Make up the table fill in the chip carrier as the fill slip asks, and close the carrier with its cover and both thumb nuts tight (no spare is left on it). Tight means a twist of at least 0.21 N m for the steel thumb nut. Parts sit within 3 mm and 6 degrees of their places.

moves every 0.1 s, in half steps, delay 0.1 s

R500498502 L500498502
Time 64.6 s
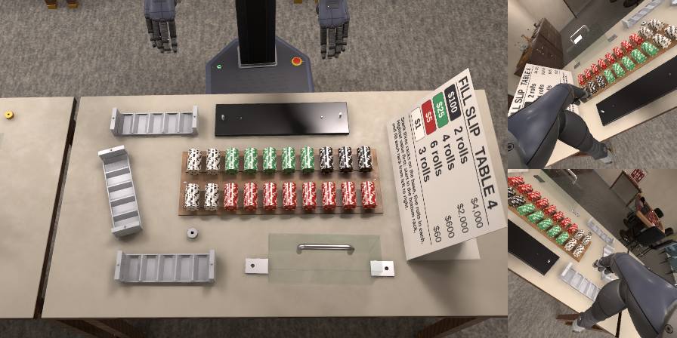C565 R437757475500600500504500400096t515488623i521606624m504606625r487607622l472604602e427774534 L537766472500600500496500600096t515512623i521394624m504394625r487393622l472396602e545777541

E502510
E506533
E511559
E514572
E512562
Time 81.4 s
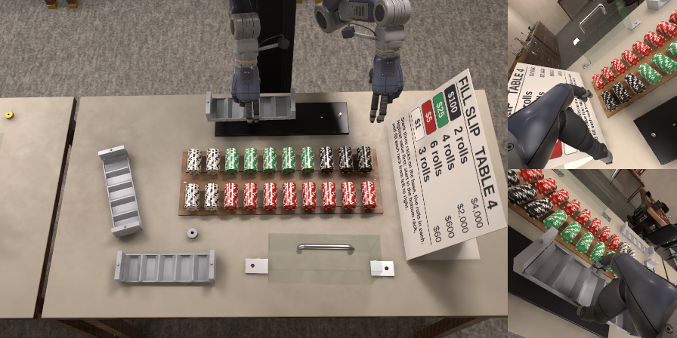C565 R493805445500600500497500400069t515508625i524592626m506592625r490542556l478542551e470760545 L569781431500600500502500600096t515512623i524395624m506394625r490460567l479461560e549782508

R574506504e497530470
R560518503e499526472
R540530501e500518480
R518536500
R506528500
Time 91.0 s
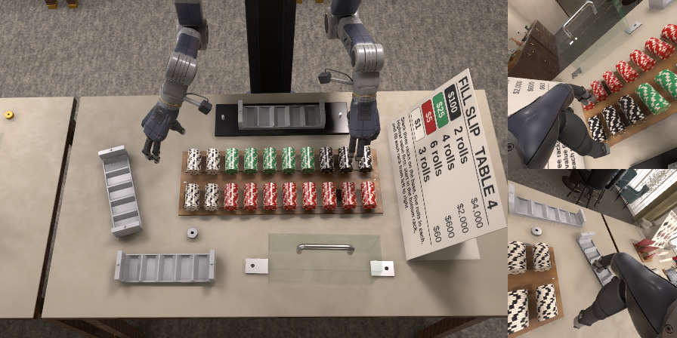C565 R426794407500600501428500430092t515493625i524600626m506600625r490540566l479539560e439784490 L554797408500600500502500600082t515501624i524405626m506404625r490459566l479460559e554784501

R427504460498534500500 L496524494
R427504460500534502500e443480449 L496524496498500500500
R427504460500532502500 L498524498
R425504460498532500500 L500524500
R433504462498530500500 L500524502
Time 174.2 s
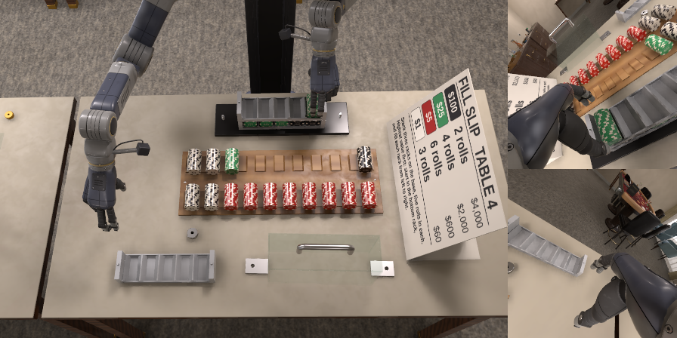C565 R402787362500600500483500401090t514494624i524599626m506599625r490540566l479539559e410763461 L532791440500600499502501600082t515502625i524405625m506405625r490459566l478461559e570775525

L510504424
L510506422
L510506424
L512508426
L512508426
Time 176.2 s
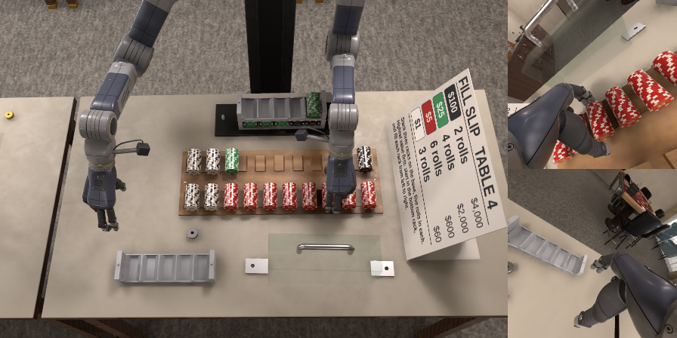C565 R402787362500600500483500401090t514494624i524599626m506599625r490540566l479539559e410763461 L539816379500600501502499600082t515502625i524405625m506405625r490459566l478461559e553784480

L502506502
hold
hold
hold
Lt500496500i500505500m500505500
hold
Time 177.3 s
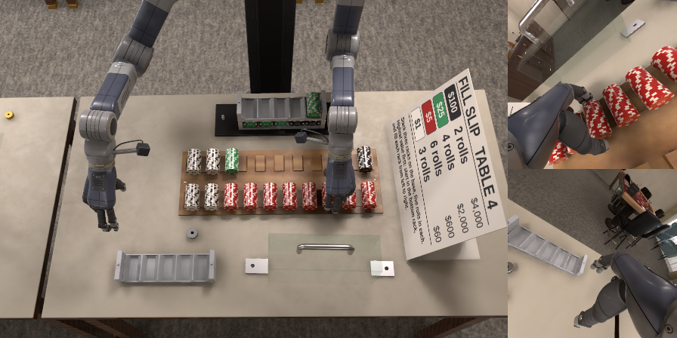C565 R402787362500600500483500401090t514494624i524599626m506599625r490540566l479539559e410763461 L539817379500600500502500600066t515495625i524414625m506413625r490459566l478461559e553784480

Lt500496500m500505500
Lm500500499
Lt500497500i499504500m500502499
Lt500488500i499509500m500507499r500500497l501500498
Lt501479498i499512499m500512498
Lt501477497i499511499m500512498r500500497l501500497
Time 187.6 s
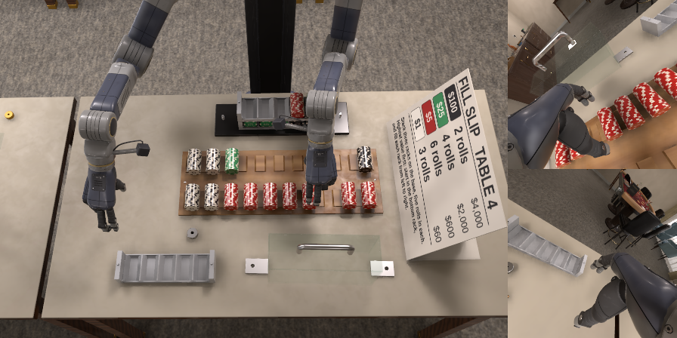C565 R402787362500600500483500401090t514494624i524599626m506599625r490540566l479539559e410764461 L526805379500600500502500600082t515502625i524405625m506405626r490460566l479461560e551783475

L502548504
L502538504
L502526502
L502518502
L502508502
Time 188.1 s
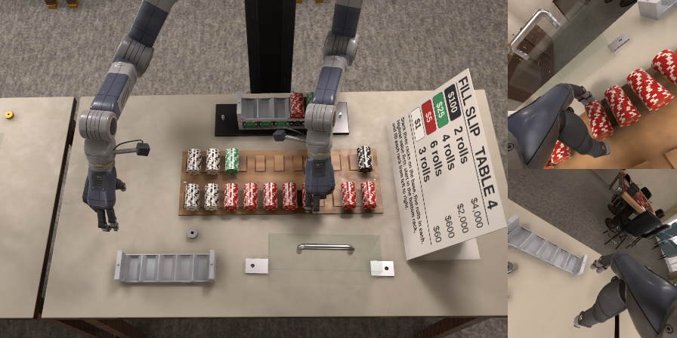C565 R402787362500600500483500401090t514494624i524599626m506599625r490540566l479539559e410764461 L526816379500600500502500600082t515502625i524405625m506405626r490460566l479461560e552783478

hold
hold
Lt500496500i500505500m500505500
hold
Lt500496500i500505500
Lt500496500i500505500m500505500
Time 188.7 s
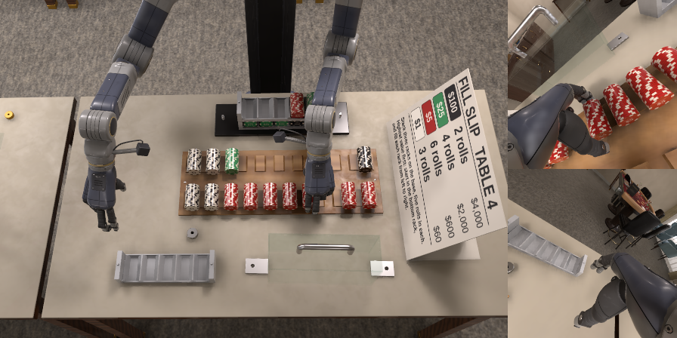C565 R402787362500600500483500401090t514494624i524599626m506599625r490540566l479539559e410764461 L526817379500600500502500600074t515498625i524409625m506409626r490460566l479461560e552783478

Lt500496500i500505500m500505500
Lt500496500i500501500m500505500
Lt500496500i500498500m500505500
Lt500496500m501500500
Lt500496500
Lt500495500i500504500m500504499r500500499l500499499
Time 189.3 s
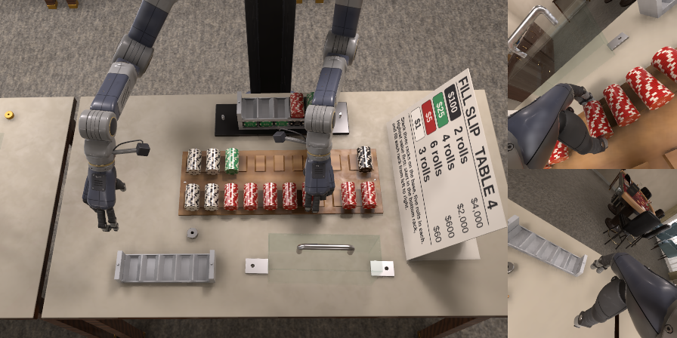C565 R402787362500600500483500401090t514494624i524599626m506599625r490540566l479539559e410764461 L526817379500600500502500600066t515493625i524411625m507413626r490460566l479461560e552783478

Lt500486499i499509500m500509498r500500497l500500498
Lt501478498i499513500m499513498l501500497
Lt501478498r500500497l501500497
Lt501476497i499512499m500514498r500500497
Lm500514498r500500497l500500497
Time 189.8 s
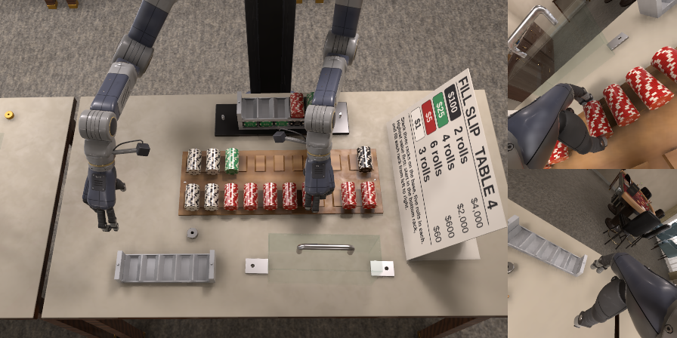C565 R402787362500600500483500401090t514494624i524599626m506599625r490540566l479539559e410764461 L526817379500600500502500600061t515491625i523415625m506415625r490460562l479461556e552783478

Lr500500497
Lr500499497l500500498
L502496502r500499497l500499498
L502488502
L502476500
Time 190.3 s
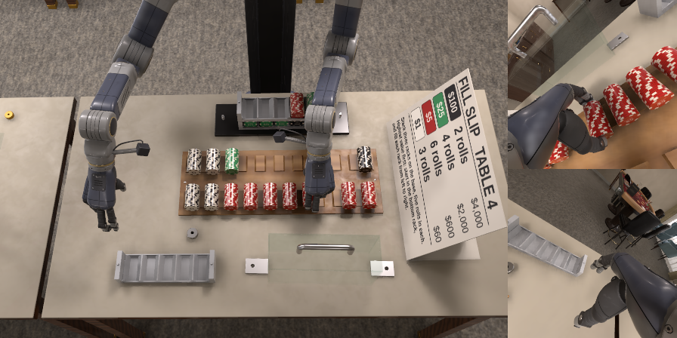C565 R402787362500600500483500401090t514494624i524599626m506599625r490540566l479539559e410764461 L526816379500600500502500600061t515491625i523416625m506416625r490459558l479460553e552783478

L500462500i500510500r500499498l500499499
L502450502
L502438504
L500430504r500498499l500499499
L498422506
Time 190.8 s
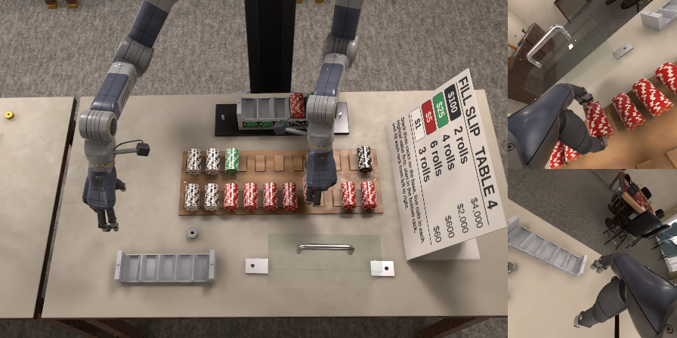C565 R402787362500600500483500401090t514494624i524599626m506599625r490540566l479539559e410764461 L526802379500600499501501600061t515491625i524415626m506416625r490458556l478459552e551782474

L496422518
L491436542
L484458562
L480480577
L480494583502500498500
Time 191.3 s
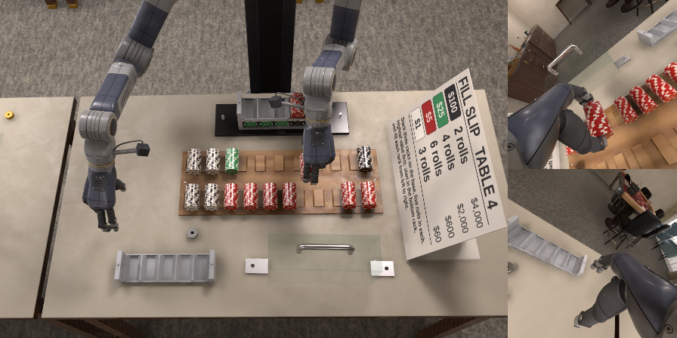C565 R402787362500600500483500401090t514494624i524599626m506599625r490540566l479539559e410764461 L522788392500600499501501600061t515491625i524415626m506416625r490457556l478458551e550783475

L480500585
L480500585
L480500585
L478498585
L478498585
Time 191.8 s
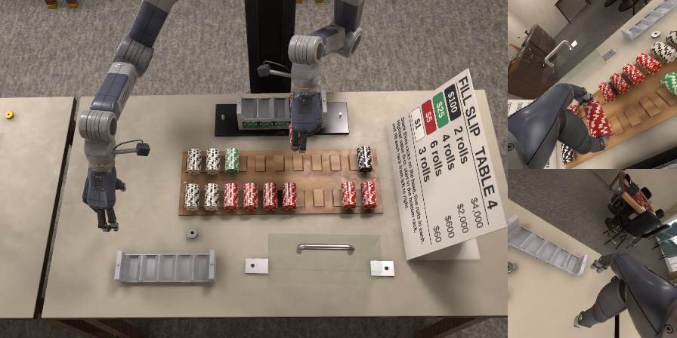C565 R402787362500600500484500401090t514494624i524599626m506599625r490540566l479539559e410764461 L516788415501600500501500600061t515491625i524415626m506416625r490457556l478458551e555785490

L478498583
L478498583
L480500585
L482502584
L484512572
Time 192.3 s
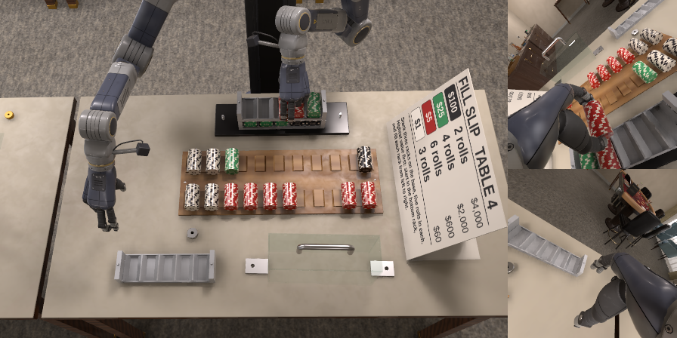C565 R402787362500600500484500401090t514494624i524599626m506599625r490540566l479539559e410764461 L510788437501600500501500600061t515491625i524415626m506416625r490457556l478458551e563784499

L489532548
L497546524t502476497
L500544508
L502534502
L502522502
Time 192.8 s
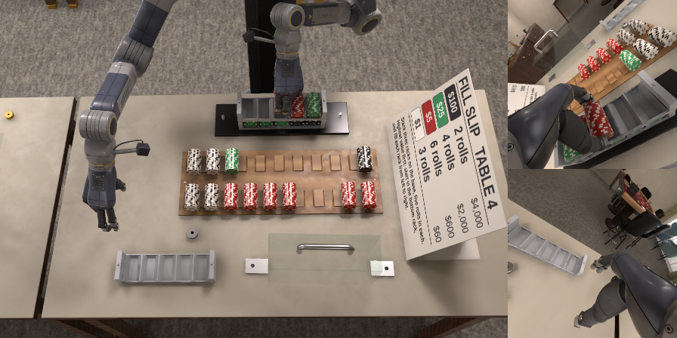C565 R402787362500600500483500401090t514494624i524599626m506599625r490540566l479539559e410763460 L509798444501600500501500600061t516491625i524415626m506416625r490457556l478458551e570781507

L502512502
hold
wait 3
L502500502
L502502502
L502504502
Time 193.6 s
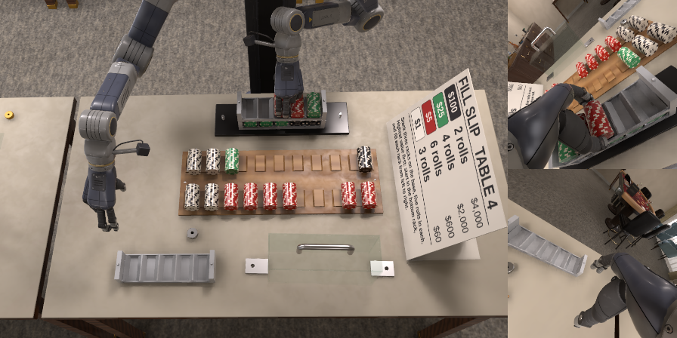C565 R402787362500600500483500401090t514494624i524599626m506599625r490540566l479539559e410763461 L509801444501600500501500600061t516491625i524415626m506416625r490457556l478458551e571781508

L500504502
L500504502
L502504502
L502504502
L502504502
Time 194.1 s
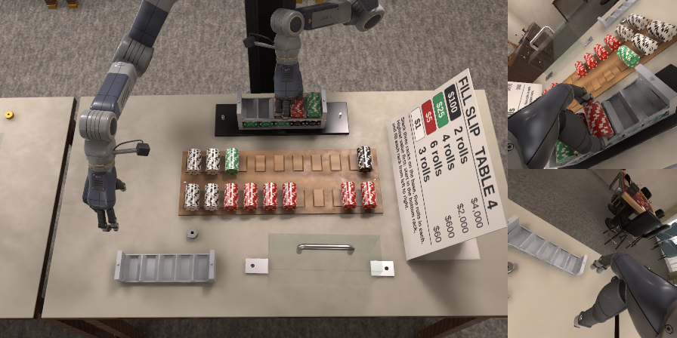C565 R402787362500600500483500401090t514494624i524599626m506599625r490540566l479539559e410763461 L509802444501600500501500600061t516491625i524415626m506416625r490457556l478458551e572781509

L502502500
L502502500
L500504502
L502504502
L502498502
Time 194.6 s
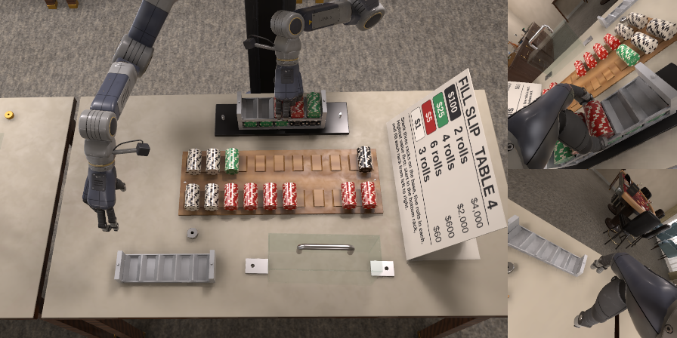C565 R402787362500600500483500401090t514494624i524599626m506599625r490540566l479539559e410763461 L509803444501600500501500600061t515491625i524415626m506416625r490457556l478458551e572780509

hold
hold
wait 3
L500500502t501480498i500508499m499511498
Lt500493500i500503500m500504500
Lt500501500i500499500m500499500
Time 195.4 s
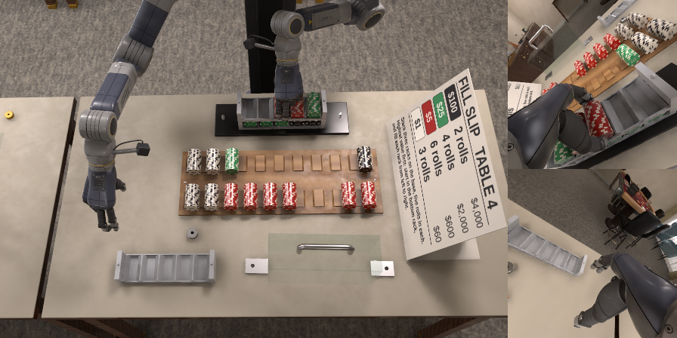C565 R402787362500600500483500401090t514494624i524599626m506599625r490540566l479539559e410763461 L509803444501600500501500600061t516491625i524415625m506416625r490457556l478458551e572780509

Lt500502500i500498500m500498500
Lt500503500i500497500m500497500
Lt501503500i500496500m500496500
Lt500508500i500492500m500491500r500501502l500501501
Lr500502506l501502505
Lr500502504l500501504
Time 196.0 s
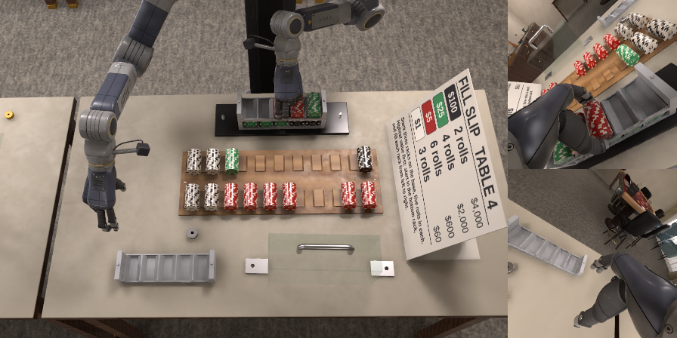C565 R402787362500600500483500401090t514494624i524599626m506599625r490540566l479539559e410763461 L509803444501600500501500600076t516499625i524408626m506408626r490458557l478459552e572781509

Lr500503504l500501503
Lr500502503l501502503
Lr500501503
Lr500500502l501501503
Lr500500502
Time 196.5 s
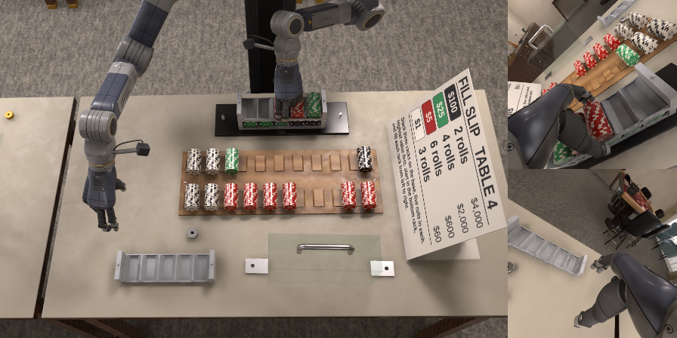C565 R402787362500600500483500401090t514494624i524599626m506599625r490540566l479539559e410763461 L509803444501600500501500600082t515502625i524405626m506405626r490461564l479462558e572781509

Lr500500502
L502498502l500499501
L502492502r500499501
L502484504
L502472504
L502462502
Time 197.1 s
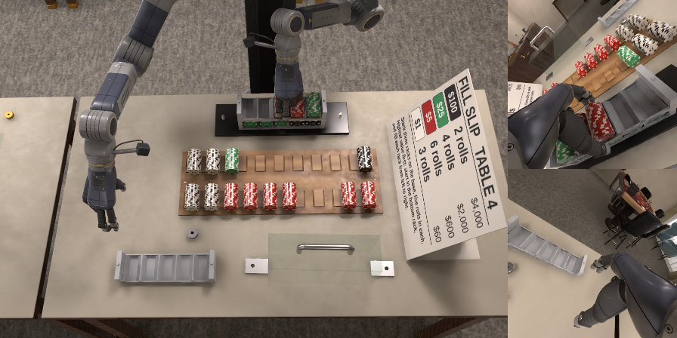C565 R402787362500600500483500401090t514494624i524599626m506599625r490540566l479539559e410763461 L509800444501600500501500600082t515502625i524405626m506405626r490460566l479461559e571781507

L502454492
L504452480
L505470458
L504492436
L506504426
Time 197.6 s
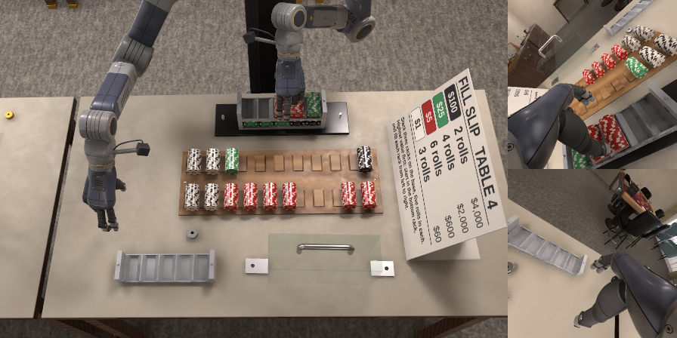C565 R402787362500600500483500401090t514494624i524599626m506599625r490540566l479539559e410763461 L509791434501600500501500600082t515502625i524405626m506405626r490460566l479461559e562784499

L506504424498500502500
L506504424
L506504424
L506504424
L506506424
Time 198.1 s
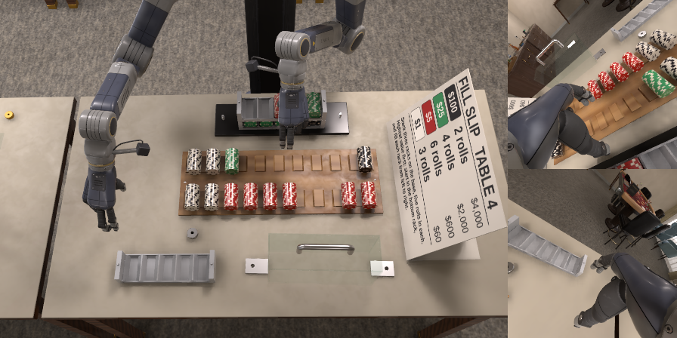C565 R402787362500600500483500401090t514494624i524599626m506599625r490540566l479539559e410764461 L510793413500600500502500600082t515502625i524405626m506405626r490460566l479461559e555785488

L506506426
L506506426
L508506426
L508506426
L506512428
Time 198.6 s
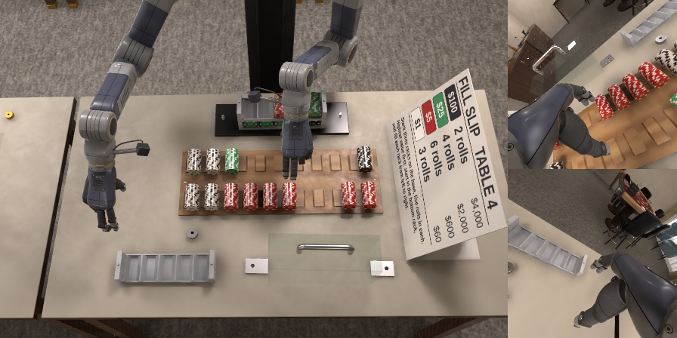C565 R402787362500600500483500401090t514494624i524599626m506599625r490540566l479539559e410764461 L511795391500600500502500600082t515502625i524405626m506405626r490460566l479461559e549783475

L508520432
L507540452
L505560474
L502566492
L500560502
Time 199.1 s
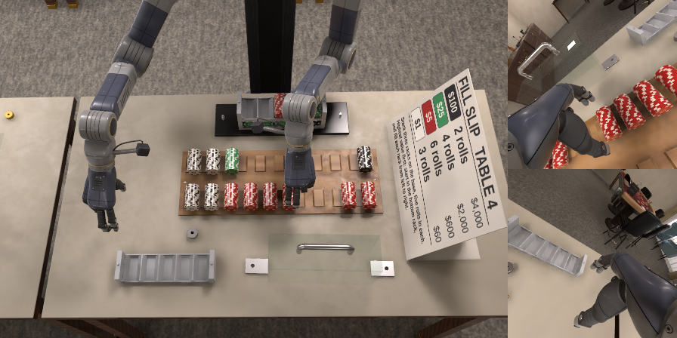C565 R402787362500600500483500401090t514494624i524599626m506599625r490540566l479539559e410764461 L512807379500600500501500600082t515502625i524405626m506405626r490460566l479461559e549782471

L500548504
L500538502
L502526502
L502516502
hold
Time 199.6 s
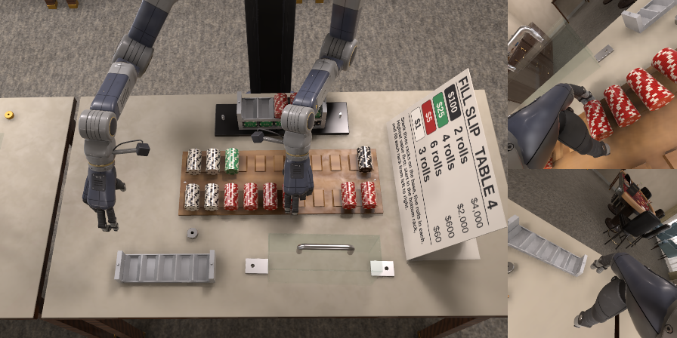C565 R402787362500600500483500401090t514494624i524599626m506599625r490540566l479539559e410764461 L512817379500600500501500600082t515502625i524405626m506405626r490460566l479461559e550782474

hold
hold
Lt500496500i500504500m500505500
hold
Lt500496500i500504500
Lt500496500i500504500m500505500
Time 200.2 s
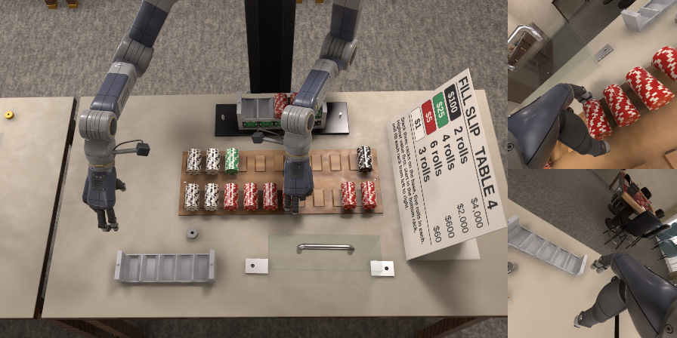C565 R402787362500600500483500401090t514494624i524599626m506599625r490540566l479539559e410764461 L512817379500600500501500600074t515498625i524409625m506409626r490460566l479461559e550782474

Lt500496500i500505500m500505500
Lt500496500m500505500
Lt500496500i500505500m500499500
Lt500496500i500505500
Lt500496500i499500500
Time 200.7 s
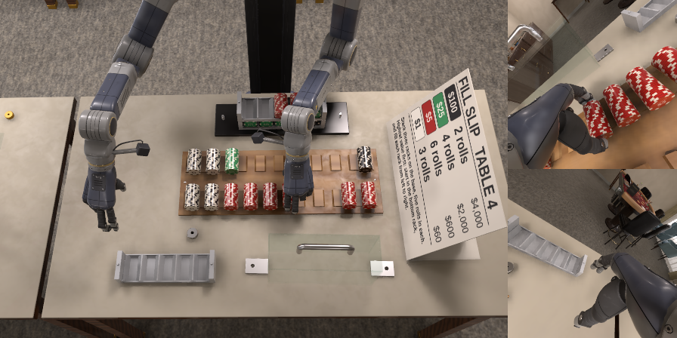C565 R402787362500600500483500401090t514494624i524599626m506599625r490540566l479539559e410764461 L512817379500600500501500600065t515493625i524414625m506412626r490460566l479461559e550782474

Lt500498500i499501500m500503500
Lt500489500i499506500m500508499r500500498l500500498
Lt501480498i499511499m500512498r500500497
Lt501477497i499513499m500511498l501500497
Lt501476497i499514499m500512498r500500497
Lr500500497l501499497
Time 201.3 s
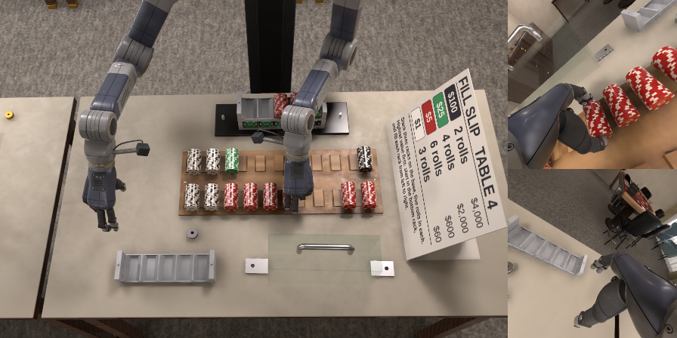C565 R402787362500600500483500401090t514494624i524599626m506599625r490540566l479539559e410764461 L512817379500600500501500600061t515491625i523415625m506415625r490460563l479461556e550782474

hold
Lr500500497l500500498
L502494502l500500498
L502486502r500499497l500500498
L500474502
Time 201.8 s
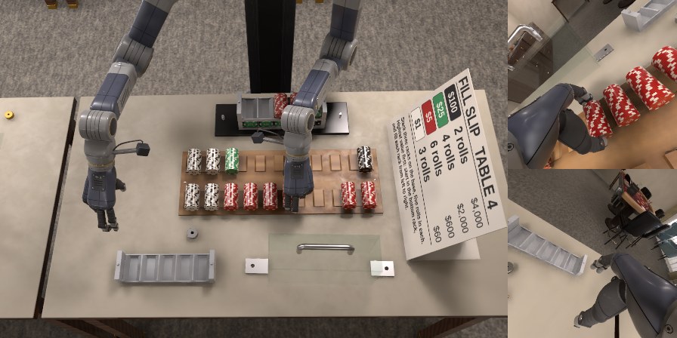C565 R402787362500600500483500401090t514494624i524599626m506599625r490540566l479539559e410764461 L512816379500600500501500600061t515491625i523415625m506415625r490460559l479460553e550782474

L500464502
L500450502i500513499r499499499l500499499
L502438502
L502426504
L500420508t502476497r500499499l500499499
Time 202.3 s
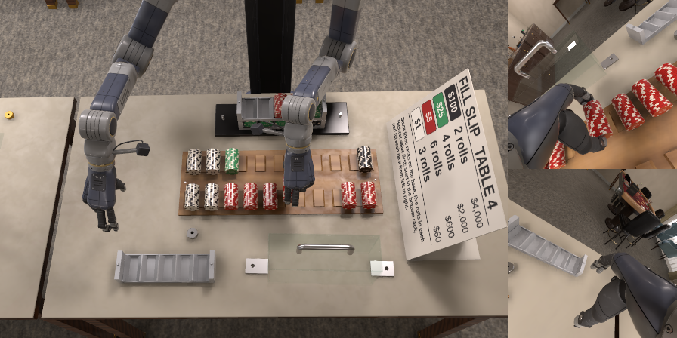C565 R402787362500600500483500401090t514494624i524599626m506599625r490540566l479539559e410764461 L512802380500600499501501600061t515491625i524416625m507415625r490459557l479459552e548781470

L496422520
L491436542
L488456562
L484480576
L484494582
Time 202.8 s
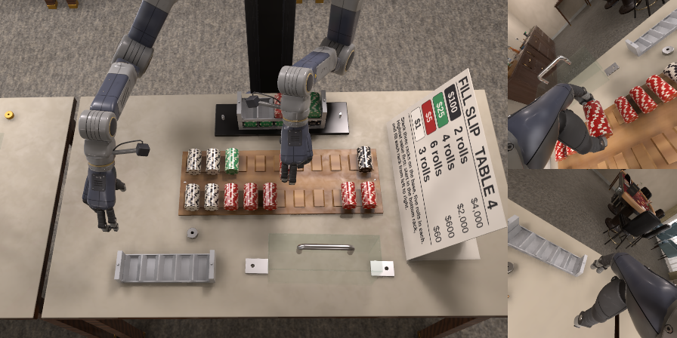C565 R402787362500600500483500401090t514494624i524599626m506599625r490540566l479539559e410764461 L509788392500600499501501600061t515491625i524416625m507415625r490458556l478458551e547781471

L484498584
L486498584
L484500584
L484500584
L482500584
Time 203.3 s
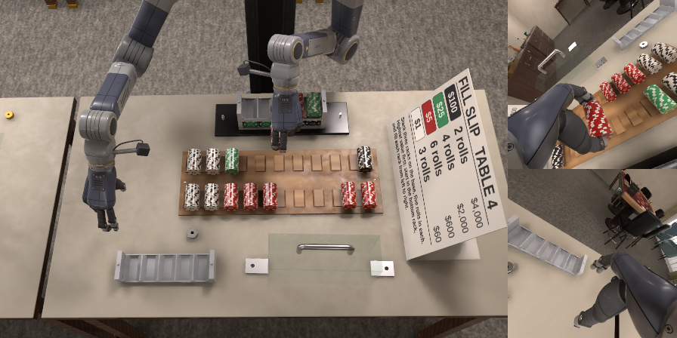C565 R402787362500600500484500401090t514494624i524599626m506599625r490540566l479539559e410764461 L504788415500600499501501600061t515491625i524416625m507415625r490458556l478458551e552784483

L482498586
L482498586
L482500584
L482504584
L486514570
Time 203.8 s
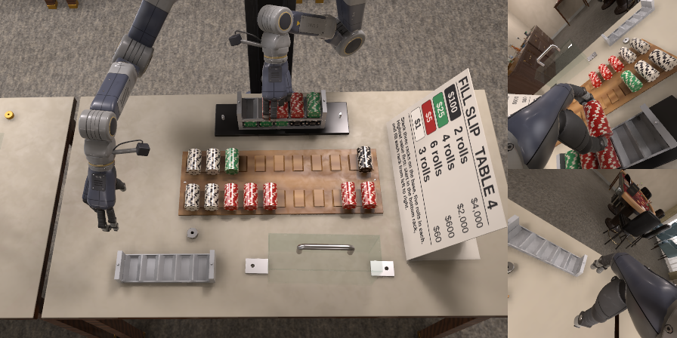C565 R402787362500600500483500401090t514494624i524599626m506599625r490540566l479539559e410764461 L499788438500600499501501600061t515491625i524416625m507415625r490458556l478458551e557785490

L491534544
L497546522
L500544508
L502532502
L502520500
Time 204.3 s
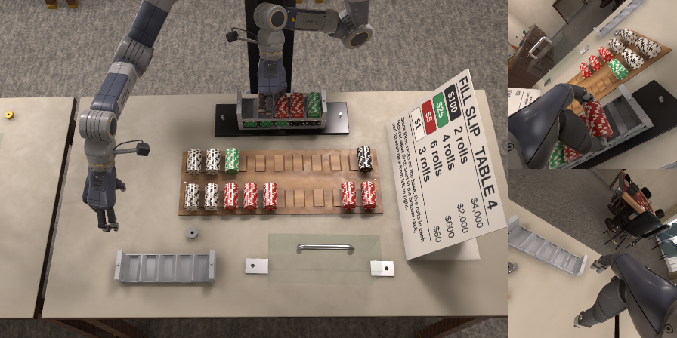C565 R402787362500600500484500401090t514494624i524599626m506599625r490540566l479539559e410763461 L497798444500600500501500600061t515491625i524416625m507415625r490458556l478458551e563784496

L502510502t503476497r500499499
hold
hold
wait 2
L500500502
L500502502
